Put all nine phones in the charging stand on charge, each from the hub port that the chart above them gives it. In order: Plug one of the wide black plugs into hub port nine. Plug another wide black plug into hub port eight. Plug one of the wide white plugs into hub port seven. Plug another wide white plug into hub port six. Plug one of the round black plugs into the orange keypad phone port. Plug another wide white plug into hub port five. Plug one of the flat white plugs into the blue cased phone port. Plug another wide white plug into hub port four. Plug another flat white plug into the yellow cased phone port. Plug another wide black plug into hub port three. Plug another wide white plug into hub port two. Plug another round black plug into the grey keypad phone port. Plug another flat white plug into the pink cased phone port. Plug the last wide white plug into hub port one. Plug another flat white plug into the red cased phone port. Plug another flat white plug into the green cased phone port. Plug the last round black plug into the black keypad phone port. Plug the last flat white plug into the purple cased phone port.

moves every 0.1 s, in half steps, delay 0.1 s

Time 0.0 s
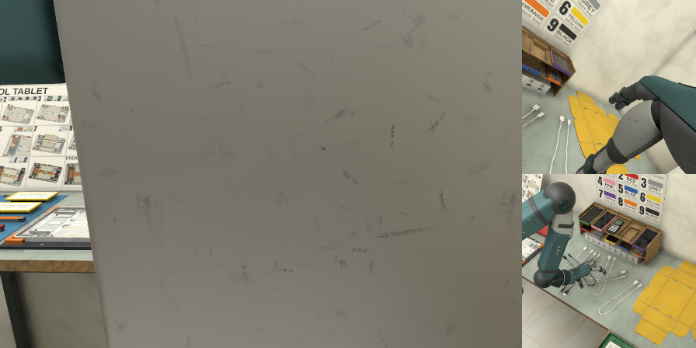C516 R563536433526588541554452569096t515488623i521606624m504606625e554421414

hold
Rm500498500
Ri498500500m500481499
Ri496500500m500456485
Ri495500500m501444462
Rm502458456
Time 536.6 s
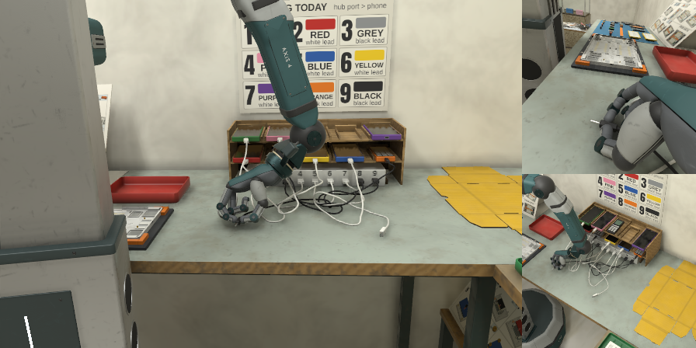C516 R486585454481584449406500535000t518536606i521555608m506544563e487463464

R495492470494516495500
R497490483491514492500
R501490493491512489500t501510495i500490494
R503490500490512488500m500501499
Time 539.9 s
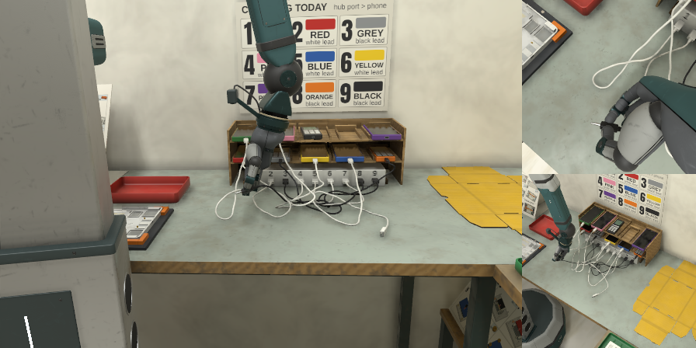C516 R491567453473572436494565576000t516536606i519556608m506545562e483428458

R506488505498530484500
R506488505499528483500
R507488507499528483500
R507486507501530484500
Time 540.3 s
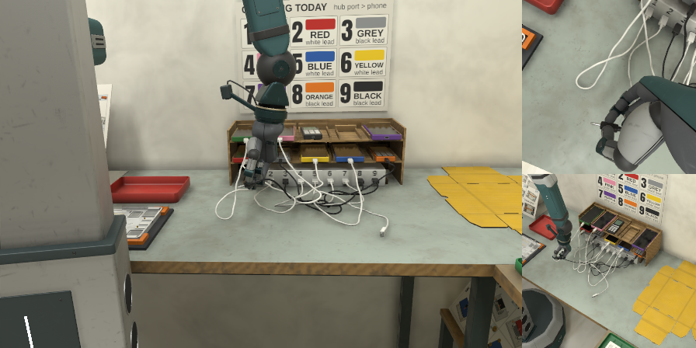C516 R492565454469575441519565573000t516536606i519556608m506545562e481423457

R507488507501530484500
R507488507502530483500
R506488508504530484500
R506488508504530484500
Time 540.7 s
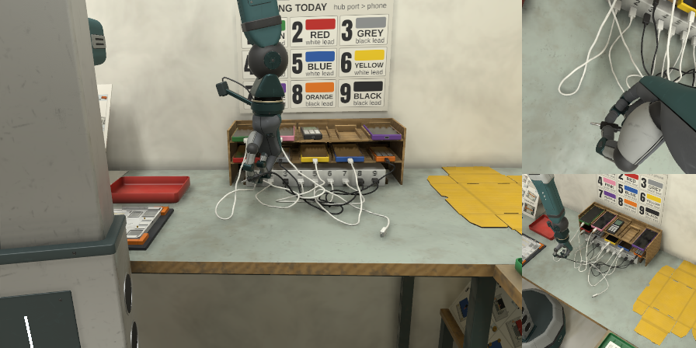C516 R494562456466579449543561567000t516536606i519556608m506545562e479419457

R506490508504530484500
R506490508507530484500
R506490508507530484500
R506490508508530486500
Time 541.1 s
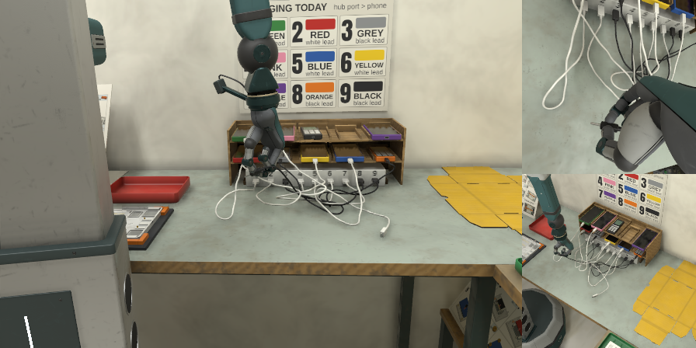C516 R495560459465585460564553556000t516536606i519556608m506545562e477415456

R506490508508530486500
R505490510509530484500
R505492510511528486500
R503492508511528486500
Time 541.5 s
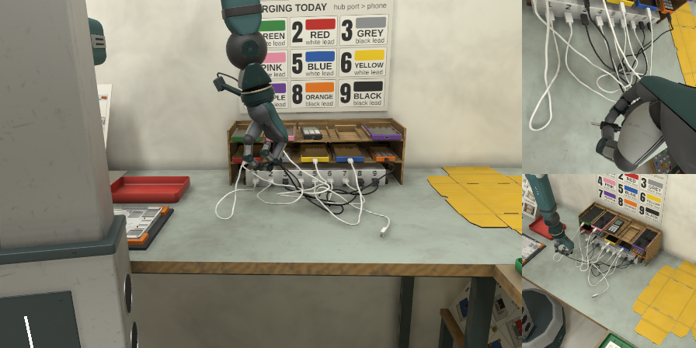C516 R497558461467591474580541543000t516536606i519556608m506545562e475412456

R503492508512528487500
R505490510512528487500
R505492510512528487500
R505492510515526487500
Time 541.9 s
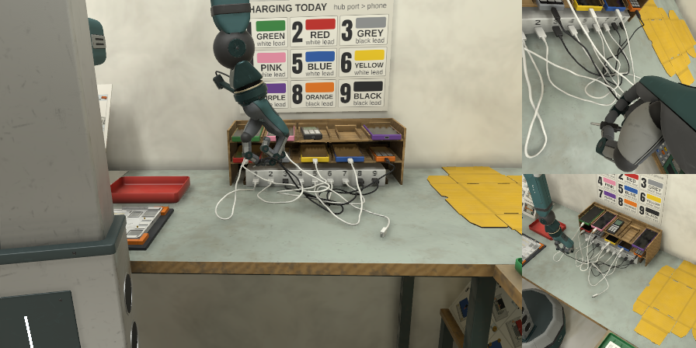C516 R498557463472595486590531529000t516536606i519556608m506545562e474411456

R503492508515526487500
R503492508515526487500
R505494510518526487500
R503494511518526487500
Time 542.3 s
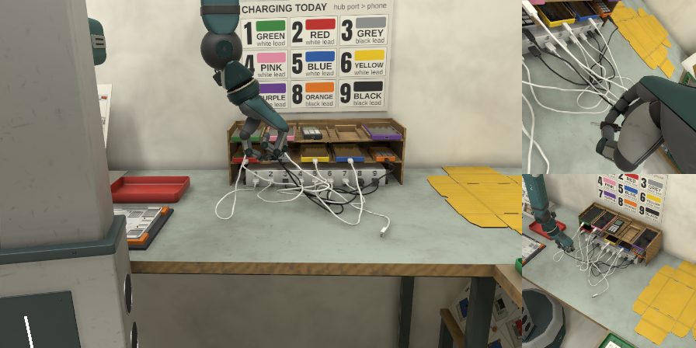C516 R499555466482598504598518511000t516536606i519556608m506545562e474411456

R505494510519524488500
R505492510519524488500
R503492508519522488500
R503494508519522488500
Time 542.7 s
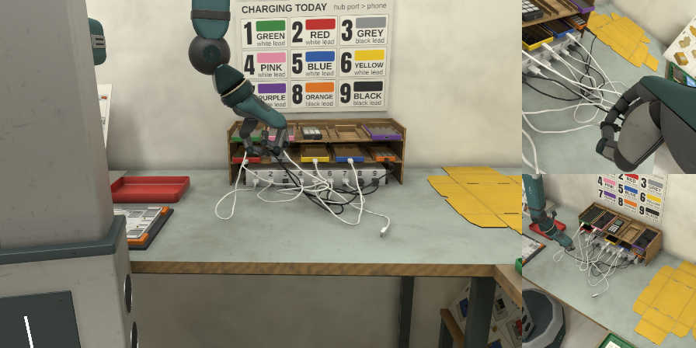C516 R501553469493598520599508494000t516536606i519556608m506545562e475412457

R502496510521522489500
R503494511521520489500
R505494510521520489500
R505494510524520489500
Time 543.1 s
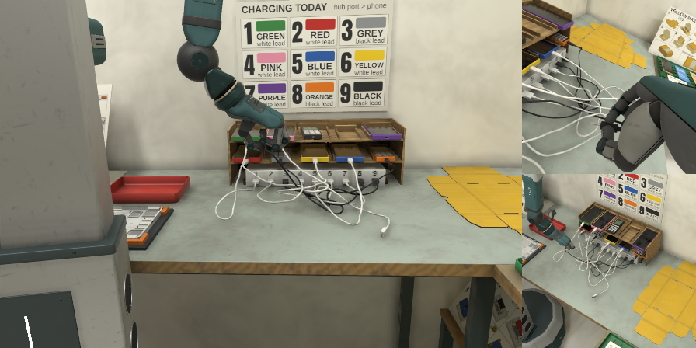C516 R502552472504594533598503480000t516536606i519556608m506545562e476415458

R503496511524518489500
R502496510520516491500
R502496507517512494500
R500498503511508497500
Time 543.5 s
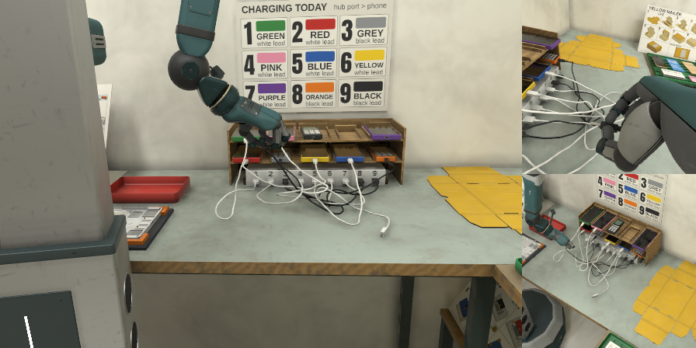C516 R503551475518586548594500466000t516536606i519556608m506545562e479420460

hold
R500500500501500499500
Rt502508497i502489493
hold
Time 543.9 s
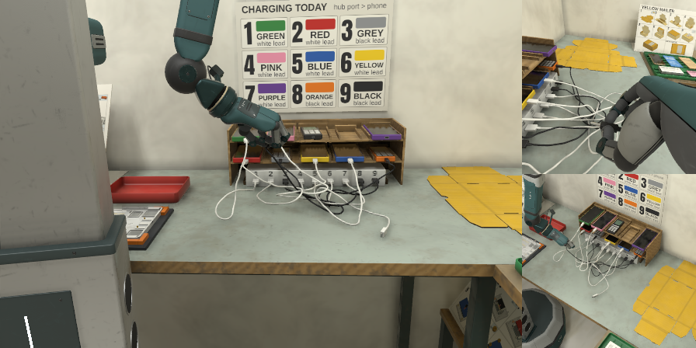C516 R503550475521583552593500462000t516536606i519556608m506545562e479421460

R506498508500498500500
R515496525500494500500
R525494546499490501500t501509495i498492494
R533492564499486501500
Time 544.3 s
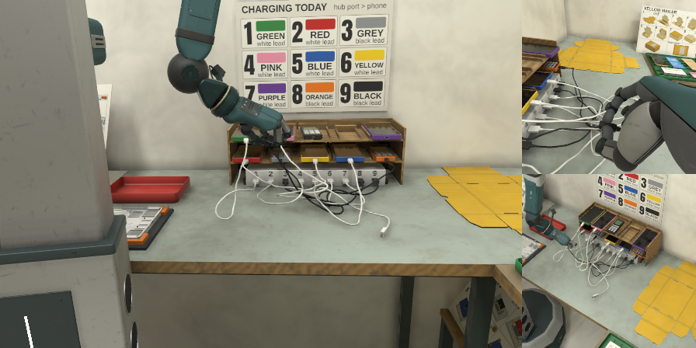C516 R504550477521583552593500463000t517536606i522554608m506545562e479421461

R538492571500484500500t502510495i500490493
R539492572499486499500t502512493i503488491
R535492565500488500500t502514492i503486490
R527492553499490501500t503516491i504484489
